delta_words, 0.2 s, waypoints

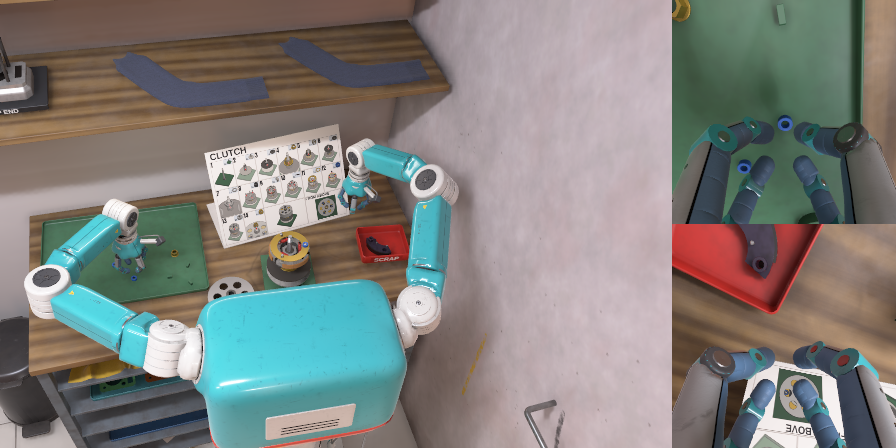R 175 1428 1313, -1 100 0, -99 -1 14, 24, tips 0 -19 123, 19 0 123, 0 19 123, -19 0 123. L -444 1486 1091, 0 100 -1, 76 -1 -65, 26, tips 0 20 123, 19 0 123, 0 -20 123, -20 0 123. Base. Camera 1555, 6 75 65, 100 -9 0

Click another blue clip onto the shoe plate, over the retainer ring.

R right 0 open 1t500500500i499500500m500500500r500500500 L left 6 down 12 tipaway 0 close 1t500500500i500500500m500500500r500500500 B500500500
